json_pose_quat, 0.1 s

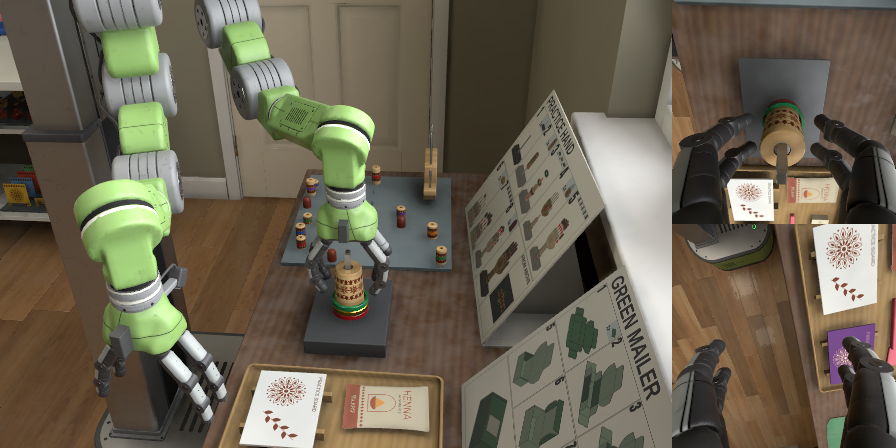R 201 -564 134, 0 1 -100, 98 -20 -1, 126, tips 18 -74 147, 18 74 147, -18 74 147, -18 -74 147. L 403 -261 91, 0 0 -100, 100 0 0, 66, tips 19 41 147, 18 -41 146, -18 -41 146, -18 40 146. Base. Camera 533 -1164 771, -14 84 -53, 99 13 -5
{"right": {"position": [0.201, -0.564, 0.134], "rotation": [0.005, -0.775, -0.632, -0.002], "gripper": 0.126, "thumb": [0.018, -0.074, 0.147], "index": [0.018, 0.074, 0.147], "middle": [-0.018, 0.074, 0.147], "ring": [-0.018, -0.074, 0.147]}, "left": {"position": [0.403, -0.261, 0.091], "rotation": [0.002, 0.708, 0.706, -0.001], "gripper": 0.066, "thumb": [0.019, 0.041, 0.147], "index": [0.018, -0.041, 0.146], "middle": [-0.018, -0.041, 0.146], "ring": [-0.018, 0.040, 0.146]}, "base": [0.000, 0.000, 0.000]}

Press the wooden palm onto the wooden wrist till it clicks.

{"right": {"position": [0.200, -0.564, 0.134]}, "left": {"position": [0.403, -0.260, 0.134], "rotation": [-0.001, 0.708, 0.706, -0.001], "index": [0.018, -0.042, 0.146], "ring": [-0.018, 0.041, 0.146]}}
